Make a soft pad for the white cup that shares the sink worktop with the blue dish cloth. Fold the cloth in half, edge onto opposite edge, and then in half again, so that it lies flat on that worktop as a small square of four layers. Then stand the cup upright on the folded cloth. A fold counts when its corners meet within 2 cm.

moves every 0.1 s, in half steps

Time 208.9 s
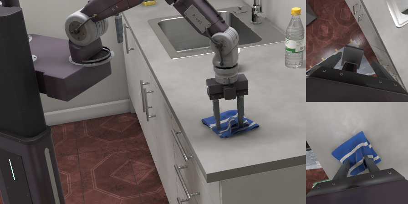C527 R539694579504600499600497508063e491587602 L440666711500600500583500444110e392561694

R506502502
R506502502500500500506
R508502501
R508502501501500498507
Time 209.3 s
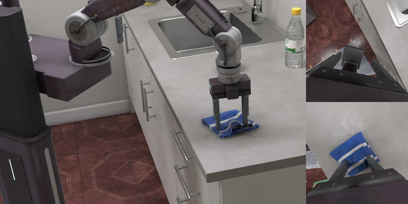C527 R540694579503600499600498508076e492588602 L440666711500600500583500444110e392561694

R508502502
R508502502500500500507
R508502501
R508504501500500500507
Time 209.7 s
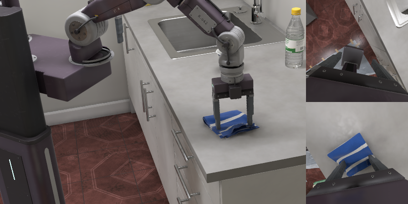C527 R542694580502600499600498508090e493590602 L440666711500600500583500444110e392561694

R508502502
R506502502
R504502501
hold
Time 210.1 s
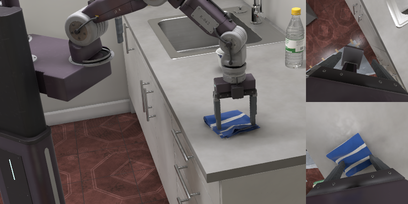C527 R543694580501600499600499508090e494591603 L440666711500600500583500444110e392561694

hold
R499488502
R499478502501500498497
R497466501501504498496
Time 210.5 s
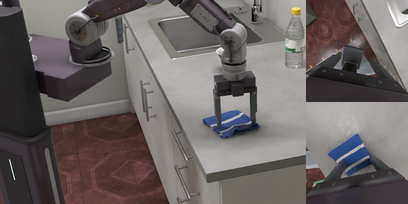C527 R544692580502600499600498508090e493590603 L441666711500600500583500444110e392561694

R495460503500514500500
R495468503502532501489
R495482503502550501480
R495492503502558501500
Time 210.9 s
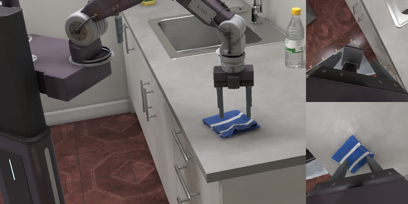C527 R543686580502600500598498481066e491586604 L440666711500600500583500444110e392561694

R495492503502560501489
R495492503502560501500
R495490503502560501489
R494492504501560503500
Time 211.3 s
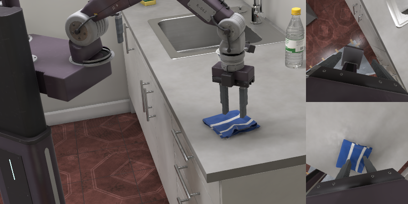C527 R542685581501600500581499441044e491585604 L441666711500600500583500444110e392561694

R494492504501562503489
R495492503500560500500
R495492503500556500496
R495494503502542501500
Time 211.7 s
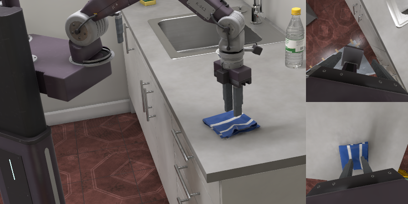C527 R542684581501600500550500413030e490584604 L441666711500600500583500444110e392561694

R497494503502528501500
R497496501500514500500
hold
hold
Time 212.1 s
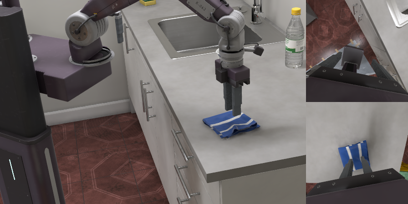C527 R541683581501600500542500409030e490584604 L441666711500600500583500444110e392561694

R499490510500500500505
R500478525500500500521
R501462547500498500500
R503450568500496500531
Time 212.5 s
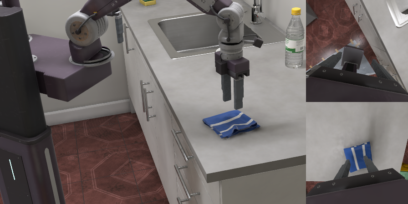C527 R542678588501600500542500409063e489581607 L441666711500600500583500444110e392561694

R505448594
R507456612499498502509
R510472623
R510486630502500501508
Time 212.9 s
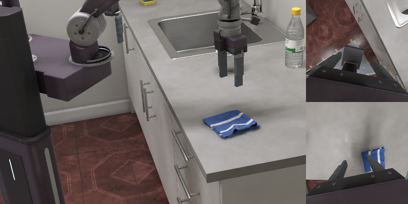C527 R544670611500600499543499410082e487574619 L440666711500600500583500444110e392561694

R511492632
R511494632502500501508
R509494632
R509496632502500501509
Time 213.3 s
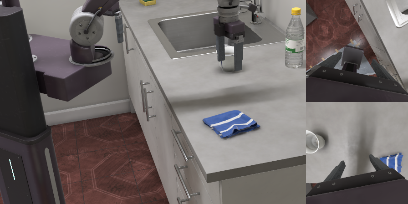C527 R547669639500600499543499410099e488575633 L441666711500600500583500444110e392561694

R509496632
R511496632503500499508
R511496632
R511498628503500499504
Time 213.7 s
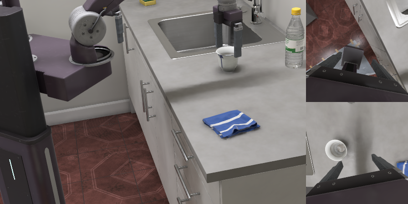C527 R549669663500600499543499410106e491580646 L441666711500600500583500444110e392561694

R507504612
R505512592
R504516564
R502514539
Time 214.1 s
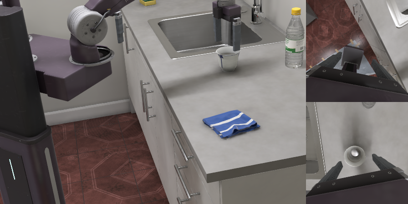C527 R551671684500600499543499410110e493591657 L441666711500600500583500444110e392561694

R501508517
hold
hold
hold
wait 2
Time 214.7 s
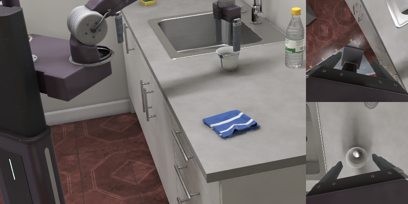C527 R551672685500600500543500410110e494592658 L441666711500600500583500444110e392561694

hold
R497498497
hold
R496496499
hold
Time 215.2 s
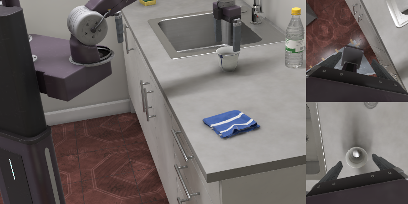C527 R551672685500600500543500410110e494592657 L441666711500600500583500444110e392561694

hold
R496508499
R498520499
R497534501
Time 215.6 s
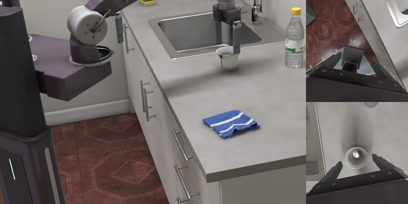C527 R551675685500600500543500410110e494593658 L441666711500600500583500444110e392561694

R497544501500498500500
R497550501
R497550501
R497538501
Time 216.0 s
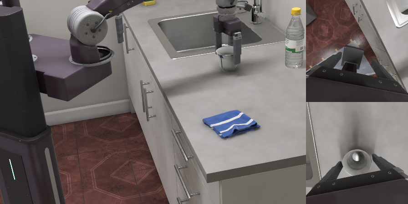C527 R551686685500600500544500410110e496598659 L441666711500600500583500444110e392561694

R498526499500500500500
R498512499
hold
hold
hold
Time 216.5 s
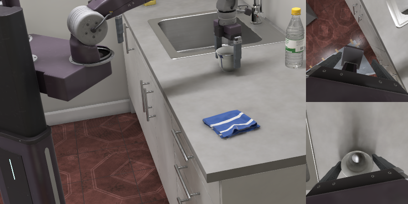C527 R551688685500600500544500410110e497600659 L441666711500600500583500444110e392561694

hold
R498496499500500500487
R500496500501502498478
hold
hold
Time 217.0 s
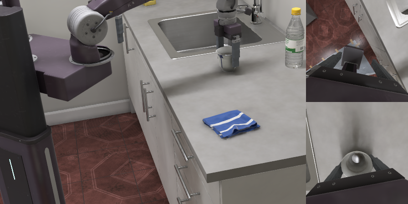C527 R551688685500600500543500410088e496599659 L441666711500600500583500444110e392561694

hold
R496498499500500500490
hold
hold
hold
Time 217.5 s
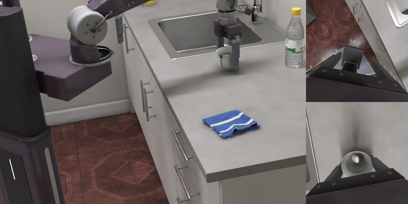C527 R551688685500600500543500410087e496599659 L441666711500600500583500444110e392561694

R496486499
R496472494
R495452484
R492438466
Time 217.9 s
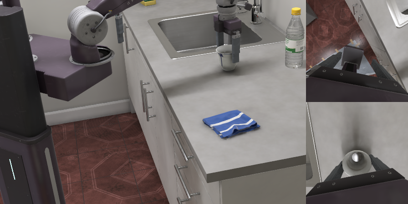C527 R551682683500600500543500410089e495596658 L441666711500600500583500444110e392561694

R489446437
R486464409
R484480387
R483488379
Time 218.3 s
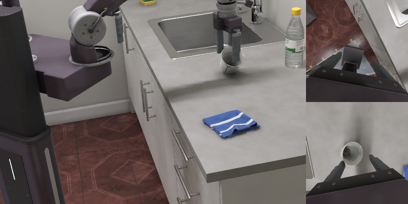C527 R549675663501600501543501410090e492583648 L441666711500600500583500444110e392561694

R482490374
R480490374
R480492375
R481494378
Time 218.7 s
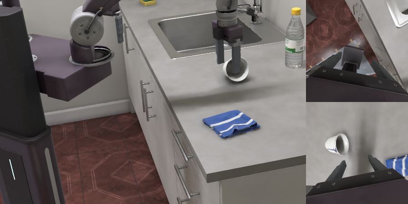C527 R546674638501600501543501410078e489576635 L441666711500600500583500444110e392561694

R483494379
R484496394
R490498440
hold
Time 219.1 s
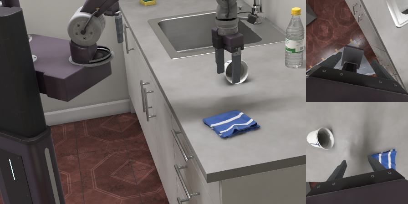C527 R543673620500600501543501410078e487574625 L441666711500600500583500444110e392561694

hold
hold
R499496508505490497503
R503494516510480495507
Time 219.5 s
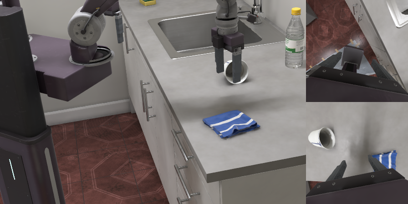C527 R544673622501600503547502412085e487574625 L441666711500600500583500444110e392561694

R506492527515464492500
R510492539522452490505
R512490548525444487500
R512488548525442487505
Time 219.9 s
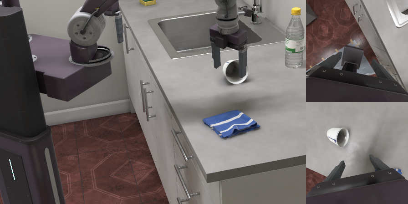C527 R546672630504598519575509435095e487574624 L441666711500600500583500444110e392561694

R510488547527442488500
R510488547527442488505
R507488549527442488500
R507488549527442488505
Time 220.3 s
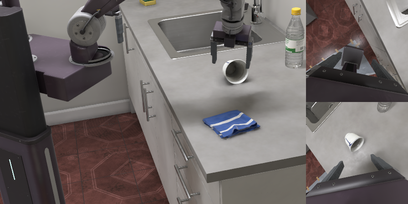C527 R548669640500593538596511474105e491578622 L441666711500600500583500444110e392561694

R507488549527442488500
R506490546527442488505
R505494544527444488500
R505500542525448487500
